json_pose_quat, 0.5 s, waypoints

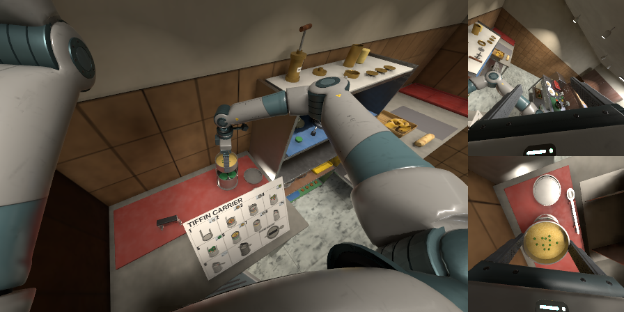R 637 -118 205, 0 0 -100, -98 21 0, 114. L 342 -88 990, -23 -94 -24, -63 -5 77, 128. Head -15 48. Camera 134 -22 807, 64 -17 -75, -26 -97 0
{"right": {"position": [0.637, -0.118, 0.205], "rotation": [0.001, -0.630, 0.777, -0.001], "gripper": 0.114}, "left": {"position": [0.342, -0.088, 0.990], "rotation": [0.602, 0.713, -0.339, 0.123], "gripper": 0.128}, "head": [-0.261, 0.836]}

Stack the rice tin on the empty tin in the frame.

{"right": {"position": [0.637, -0.118, 0.190], "rotation": [0.001, -0.630, 0.777, 0.000], "gripper": 0.104}, "left": {"position": [0.342, -0.087, 0.990], "rotation": [0.602, 0.712, -0.339, 0.122]}}
